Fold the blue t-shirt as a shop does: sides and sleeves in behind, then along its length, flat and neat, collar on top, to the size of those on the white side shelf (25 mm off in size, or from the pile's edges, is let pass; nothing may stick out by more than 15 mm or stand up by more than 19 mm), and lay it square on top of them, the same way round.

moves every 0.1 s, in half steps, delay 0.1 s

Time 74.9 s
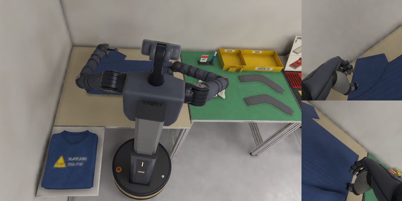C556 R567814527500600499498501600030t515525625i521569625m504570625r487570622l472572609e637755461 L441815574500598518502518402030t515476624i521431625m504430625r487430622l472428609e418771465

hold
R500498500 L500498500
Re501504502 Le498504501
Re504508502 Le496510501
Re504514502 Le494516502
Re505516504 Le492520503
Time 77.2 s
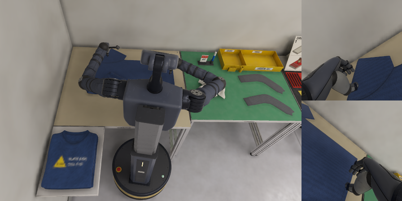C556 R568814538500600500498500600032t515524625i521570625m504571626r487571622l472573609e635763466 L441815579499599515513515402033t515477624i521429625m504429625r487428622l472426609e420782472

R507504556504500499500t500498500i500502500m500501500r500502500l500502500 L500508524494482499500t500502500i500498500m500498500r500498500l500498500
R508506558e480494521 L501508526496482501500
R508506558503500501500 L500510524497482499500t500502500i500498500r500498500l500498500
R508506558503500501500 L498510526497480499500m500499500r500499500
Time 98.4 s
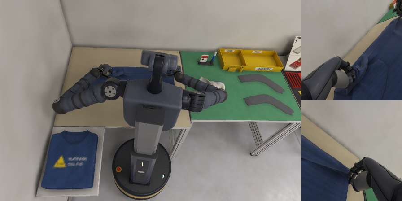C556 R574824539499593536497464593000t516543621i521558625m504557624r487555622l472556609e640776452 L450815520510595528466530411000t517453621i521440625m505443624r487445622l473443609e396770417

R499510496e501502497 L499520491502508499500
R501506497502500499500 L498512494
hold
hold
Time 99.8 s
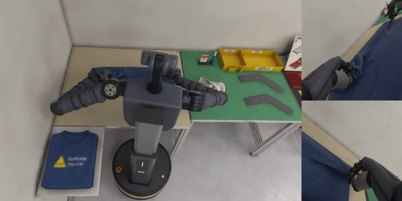C556 R574826535499592540498460592000t516543621i521558625m504557624r487555622l472556609e641778449 L449821514515594531460534415000t517453621i521439625m505443624r487445622l473443609e395766412

R500502486 L500510483503504498500
R501504487504500499500 L499510484
R502502489 L499510488502502499500
R500502490503500501500 L500508490503502498500
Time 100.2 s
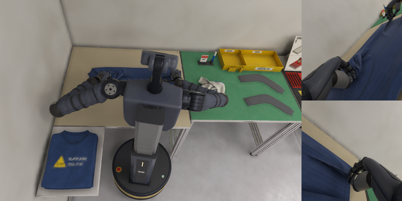C556 R574827533499590543498457590000t516543621i521558625m504557624r487555622l472556609e642779446 L449824511516593532459536416000t517453621i521439625m505443624r487445622l473443609e395765408

R500502493 L500508490
R501502494 L500504493
hold
R500500500
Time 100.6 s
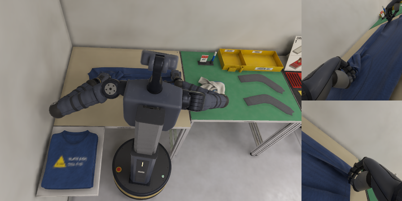C556 R574827531499590544498456590000t516543621i521558625m504557624r487555622l472556609e642780444 L449825509517593534459538417000t517453621i521439625m505443624r487445622l473443609e395765407

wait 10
R500500493 L499502498
R501502487502500499500 L499506496501500502500
R501502487 L500506493
R499502488 L501504494
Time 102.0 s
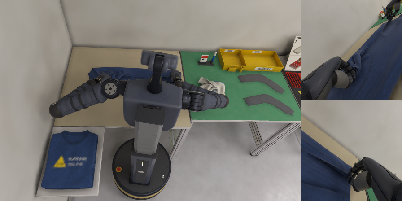C556 R574827530499590544498456590000t516543621i521558625m504557624r487555622l472556609e643780443 L449825509517593534459538417000t517453621i521439625m505443624r487445622l473443609e395765406

R500502493t500505499 L501502497t500497498i500508498l500499500
R501502497497500499500t500504499 L499502498t499508501i500502499m500497500r500495500l500495500
R501498497492500498500t500500501i500497499m501500500r500502500l500502500e502486511 L499500496494498502500t498516503i500497500m499494501r500492500l500491500
R499496496486500500500t499493502i500502500m500503500r500506500l500506500 L500498493489492505500t498515503i500497500l500494500
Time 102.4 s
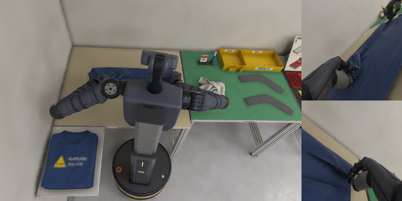C556 R574828528499590544498456590000t516543621i521558625m504557624r487555622l472556609e643780443 L449826508517593534458538417000t517455622i521441625m505443624r487444622l473442609e396765405

R501496494480500499500t499481503i500512501m500512501r500514500l500512500 L500496493486486507500t499517502i500489501m500489501r500488500l501492500
R500496493477500499500t499481502i500513501m500512501 L500496493485484506500l500492500
R499496496477500499500t500487501r500510500l501509500 L502496496485482506500l500492500
R499496498478500500500l500506500 L502498499485482506500
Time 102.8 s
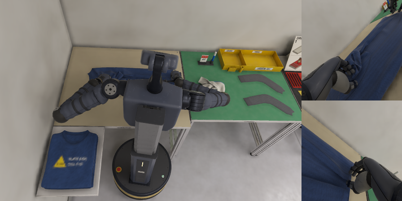C556 R574827526500595531498469595024t515528624i521567625m504567625r487566622l472567609e644776446 L449826506510596526465527411027t515474625i521432625m504431625r487431622l473431610e399772402

Rt500499500 L500500500489490505500
R500498500496500501500
L500500500500500500500
hold
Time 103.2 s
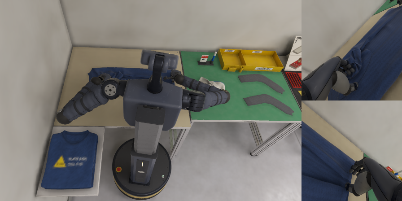C556 R574827526500598521498479598032t515523624i521570625m504570625r487571622l472573609e643774449 L449826506505598518472519406032t515477625i521430625m504430626r487429622l473427610e402777403

hold
R501496502 L499486498497496499500
R501490502497500499500 L499470498496494501500
R500484500 L499462498494492502500
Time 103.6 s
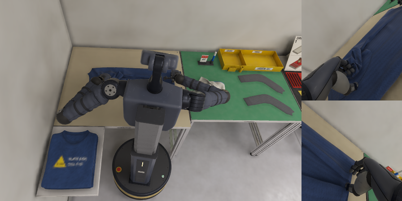C556 R574826526500598521498479598032t515523624i521570625m504570625r487571622l472573609e643774449 L449824506505598518473519406032t515477625i521430625m504430626r487429622l473427610e402777403

R500482500497500499500 L497462499493490500500
R501480502496500501500 L496460508493488500500
R499480503494500499500 L493462517491488501500
R498480501494500499500 L488464535491486501500
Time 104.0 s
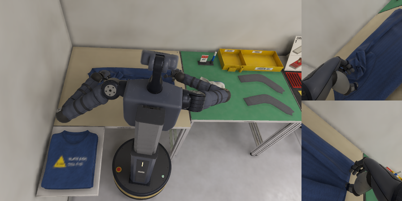C556 R574823526500598518498482598032t515523624i521570625m504570625r487571622l472573609e644772450 L448816506504599513480514403032t515477625i521430625m504430626r487429622l473427610e401776406

R498478501496500501500 L484468550491486501500e476480575
R499478503496500501500e504480512 L483476556491486501500e477474579
R499478503494500499500e502482513 L484484557493486500500
R496478501493500500500e499488513 L484492557496486501500
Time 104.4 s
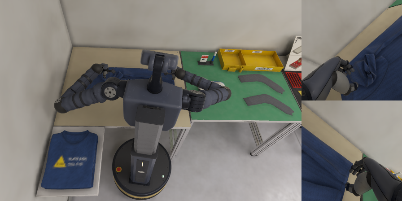C556 R574818526500599515498485599032t515523624i521570625m504570625r487571622l472573609e644769452 L445809515502600507490507401032t515477625i521430625m504430626r487429622l473427610e396772422

R491480501 L483498553496486501500
R491480504496500501500 L485500549496486501500
R491482504496500501500 L487500548497488499500
R491484504497500499500 L489502547498488501500
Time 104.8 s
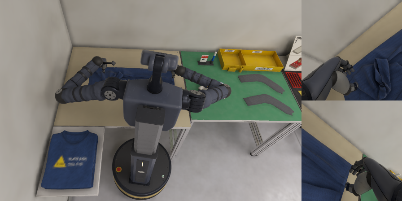C556 R572813527500599511498489599032t515523624i521570625m504570625r487571622l472573609e643767455 L441808527501600503501503400032t515477625i521430625m504430626r487429622l473427610e395770435

R489484502497500499500 L491504543498490501500
R489486502497500499500 L492504537497492499500
R492490503497500499500 L492504530497492499500
L495502518
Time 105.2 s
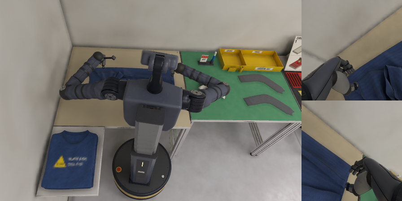C556 R570810527500600508498492600032t515523624i521570625m504570625r487571622l472573609e642766458 L439809537501600500509500400032t515477625i521430625m504430626r487429622l473427610e399773444

R497498499
hold
hold
L500500500
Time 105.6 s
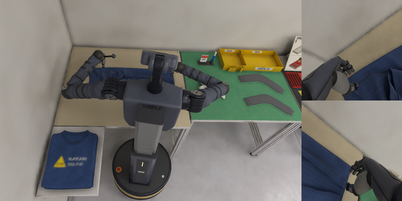C556 R569809527500600508498492600032t515523624i521570625m504570625r487571622l472573609e641766459 L438809539500600500511500401032t515477625i521430625m504430626r487429622l473427610e400775446

hold
L508508497500502500500t500497500i500501500m500501500r500505500l500505500
L522522490496506501500t501492498i500504499m500502499
L535536483490510500500t500496500i500504500m500504500r500503500l500502500
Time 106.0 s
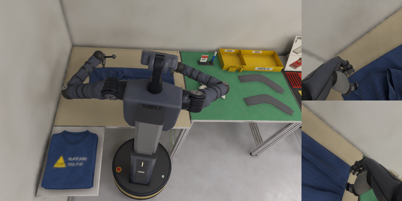C556 R569809527500600508498492600032t515523624i521570625m504570625r487571622l472573609e641766459 L439811538500600499510499400030t515475625i521430625m504430625r487432622l473429610e400775446

L544544479487512499500t500496500i500505500m500505500r500505500l500505500
L547548477490510500500m500504500r500505500l500505500
L542546476t500497500i500505500m500505500r500505500l500505500
L534540472t500496500i500504500m500505500
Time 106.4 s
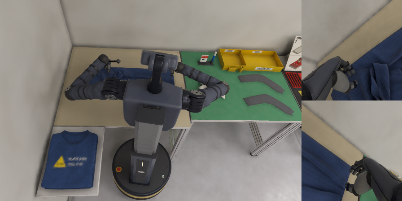C556 R569809527500600508498492600032t515523624i521570625m504570625r487571622l472573609e641766459 L449821534500600492503492400019t515470624i521436625m504435625r487437622l473435610e403780447

L526532470t500497499i500502499m500501499
L516522470t501490497i500505498m500502499l500501500
L508512473t500499500i500501500m500501500r500504500l500504500
L502504474t500495499i500503500m500503500r500505500l500505500
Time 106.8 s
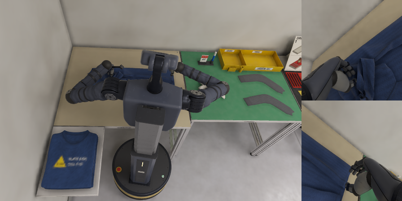C556 R569809527500600508498492600032t515523624i521570625m504570625r487571622l472573609e641766459 L454827527500600492502492400008t516463623i521441624m504439624r487439622l473437610e405783443

L499502474t501491497i500505499m500503499
L499500474t501488496i499507498m500504499l500503500
L501500473t501493498r500502500
L501500473t500499500i500502500m500501500
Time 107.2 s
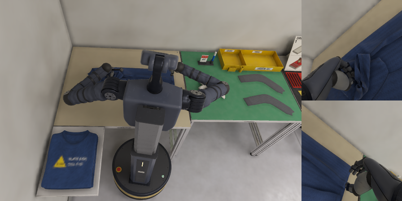C556 R569809527500600508498492600032t515523624i521570625m504570625r487571622l472573609e641766459 L454827521500600492503492400000t516456621i521445624m504443624r487444622l472442610e403782439

L499502474t500502501i500501500l500501500
L499502474t500503502i500500501r500501500l500502500
L499500474t500504502m500499501r500501500
L499500474t500504501i500499500m500500501r500502500
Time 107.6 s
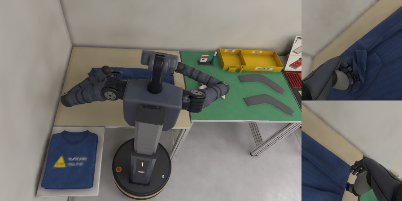C556 R569809527500600508498492600032t515523624i521570625m504570625r487571622l472573609e641766459 L454828516500600492502492400000t516458622i520445625m504443624r487446622l472444610e400779435

L498502472r500502500l500502500
L498500472t499502501
L499500474i500499501
L499500474t500501501e490480485
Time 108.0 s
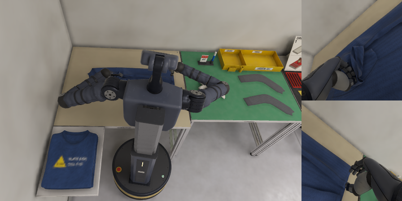C556 R569809527500600508498492600032t515523624i521570625m504570625r487571622l472573609e641766459 L453828510500600492503492400003t515462623i521444624m504443625r487448622l472446610e398776430

L499502474t500501500
L499502474r500501500
L498500472i500501500
L498500472
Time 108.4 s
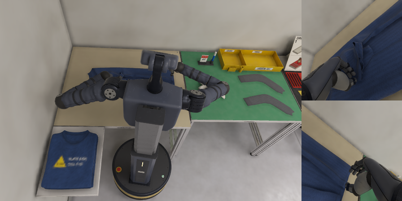C556 R569809527500600508498492600032t515523624i521570625m504570625r487571622l472573609e641766459 L453828504500600492502492400005t515463624i521443625m504443625r487448622l472446610e396772426

L499500474
L499500474t500504501i501496500m500497501r501493500l500493500
L501500502l500492500
Lm500497500r500494499
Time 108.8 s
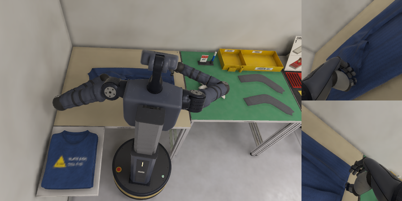C556 R569809527500600508498492600032t515523624i521570625m504570625r487571622l472573609e641766459 L453828498500600492502492400008t515465624i521442625m504442625r488445622l472443610e395769422

L500500507t500501500r499496500l500496500
hold
hold
Lr500499500
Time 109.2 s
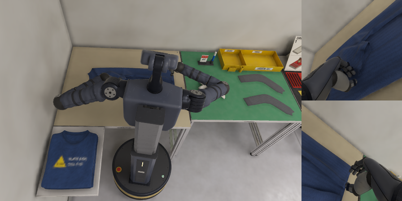C556 R569809527500600508498492600032t515523624i521570625m504570625r487571622l472573609e641766459 L453828500500600492502492400012t515467624i521440625m504440625r487440622l472437610e395770423

hold
L500498500t500503500i500497500m500497500r500496500l500497500
L501486502496500501500t500504500i500496500m500496500r500496500l500496500
L502470506490500500500
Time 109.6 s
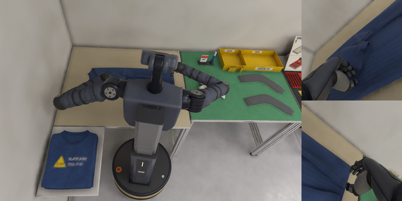C556 R569809527500600508498492600032t515523624i521570625m504570625r487571622l472573609e641766459 L453828500500600491503491400015t515468624i521438625m504438625r487437622l472436610e395770423

L505460525490500500500
L507458549
L510464574
L512474591
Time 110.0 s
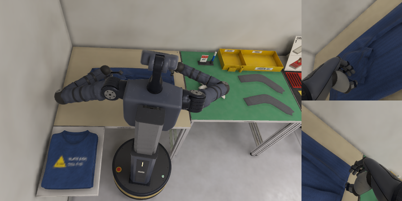C556 R569809527500600508498492600032t515523624i521570625m504570625r487571622l472573609e641766459 L454819508500599486503486401020t515471624i521436625m504436625r487436622l472433610e395769432

L513484600
L514494602
L515506599
L512518591
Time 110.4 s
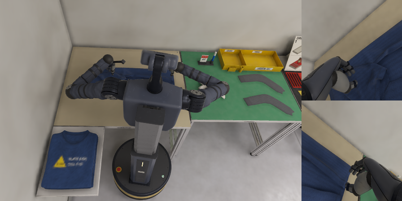C556 R569809527500600508498492600032t515523624i521570625m504570625r487571622l472573609e641766459 L457817530500599485502485401020t515471624i521436625m504436625r487435622l472433610e404779450

L511528575
L507534556
L506536530
L505532507
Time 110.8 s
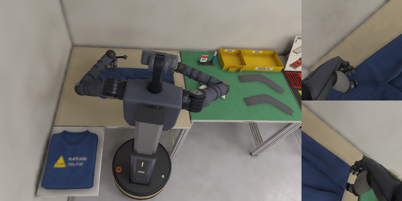C556 R569809527500600508498492600032t515523624i521570625m504570625r487571622l472573609e641766459 L459823545500599485502485401020t515471624i521436625m504436625r487435622l472433610e415785461

L503524491
L501516480
L501508473
L502504467
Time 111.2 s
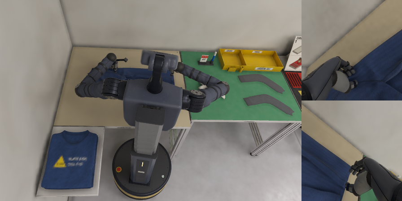C556 R569809527500600508498492600032t515523624i521570625m504570625r487571622l472573609e641766459 L460828542500599486502486401020t515471624i521436625m504436625r487435622l472433610e415787459

L501502466
L501502466
L501500466
L501500466
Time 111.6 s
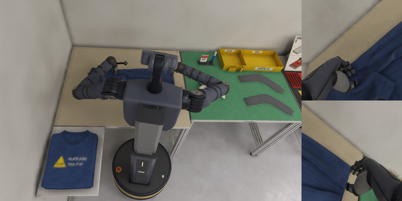C556 R569809527500600508498492600032t515523624i521570625m504570625r487571622l472573609e641766459 L460828535500599486502486401020t515471624i521436625m504436625r487435622l472433610e412787454

L501500466
L501500466
L499500464
L501500466
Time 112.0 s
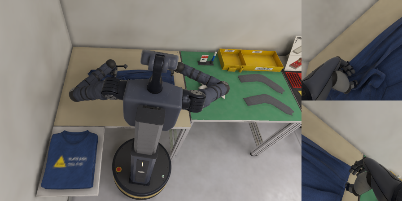C556 R569809527500600508498492600032t515523624i521570625m504570625r487571622l472573609e641766459 L460828527500599487503487401020t515470624i521436625m504436625r487435622l472433610e409785449

L501502466i499500500
L499502467
L499500467
L499500464t500501500
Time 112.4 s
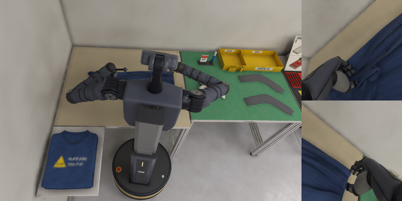C556 R569809527500600508498492600032t515523624i521570625m504570625r487571622l472573609e641766459 L460828520500599487503487401019t515470624i521435626m504436625r487435622l472433610e405783444

L499502464r501500500
L501502466
L499500467
L499500464
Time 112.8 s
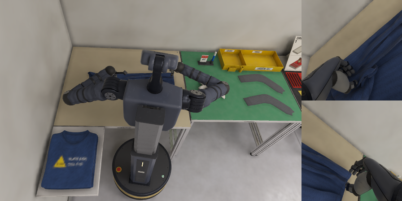C556 R569809527500600508498492600032t515523624i521570625m504570625r487571622l472573609e641766459 L460828512500599487503487401020t515470624i521435626m504436625r488435622l472433610e402781439

L499500464i500501499
L499500467t500502500
L501502466r499500500
L501502466t500502501i501501500
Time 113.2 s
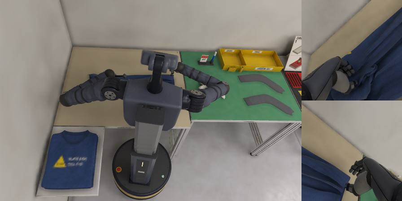C556 R569809527500600508498492600032t515523624i521570625m504570625r487571622l472573609e641766459 L460828505500599487503487401020t515471624i521436625m504436625r488435622l472433610e399777434

L499500467t500498500i501500500r500505500l501505500
L498500465t500493499i500502500m500502500r500505500
L498494472t501489497i499505499m500503499
L497484482t500493498i499504499r500503500e487474499
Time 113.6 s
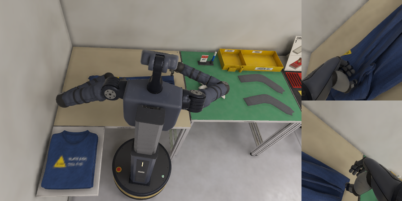C556 R569809527500600508498492600032t515523624i521570625m504570625r487571622l472573609e641766459 L460828497500599486502486401015t515466624i521436625m504437625r488439622l473438610e397773430

L497472492t500499500l500502500e486468507
L493460500t499503501i500499500e485464510
L482448513507500500500t500504502m500500501r500501500
L469440526514500500500t499508501i501497501m500497501r500494500l500494500
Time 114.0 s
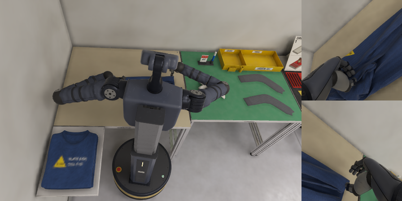C556 R569810527500600508498492600032t515523624i521570625m504570625r487571622l472573609e641765459 L458821496500599487503487401010t515463623i520439624m504438624r488441622l473440610e393766430

L454440542517500500500t500507501e491474470
L439444556517500500500i500498501e504514456
L434452563511500502500
L441462563
